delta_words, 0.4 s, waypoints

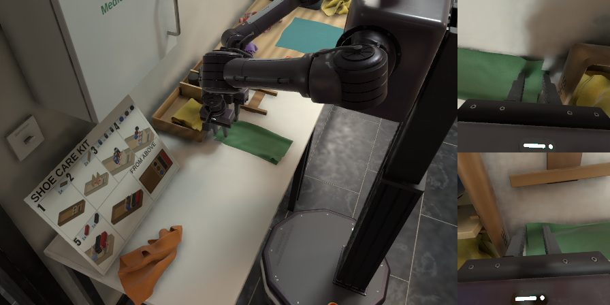R 10 1003 1085, -3 98 -19, 91 -5 -41, 30. L -27 1003 1005, 11 98 16, -91 4 41, 29. Base. Camera 1781, 0 74 67, 100 0 0

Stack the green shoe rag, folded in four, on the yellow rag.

R down 6 near 2 L down 2 tipaway 0 B500500500
